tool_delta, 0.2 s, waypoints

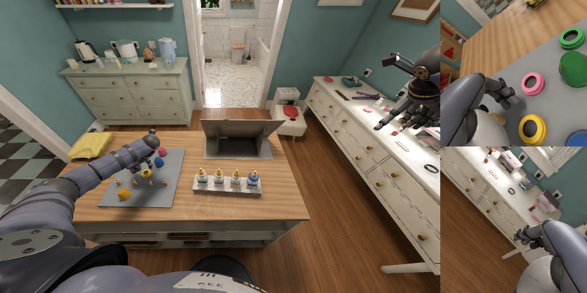R 556 300 370, 0 100 0, 97 0 23, 96, tips 15 -12 123, 21 106 124, 4 106 125, -13 107 122, -28 104 102. L -400 639 429, -2 100 0, 99 2 13, 57, tips 15 -10 124, 23 -82 125, 6 -83 125, -10 -40 66, -22 -39 59. Base. Camera 706, 0 74 67, 100 0 0

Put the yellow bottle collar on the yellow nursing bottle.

R500500500t500500500 L500501527499500500501t500500500i500500500m500500500r500500500l500500500 B500500500
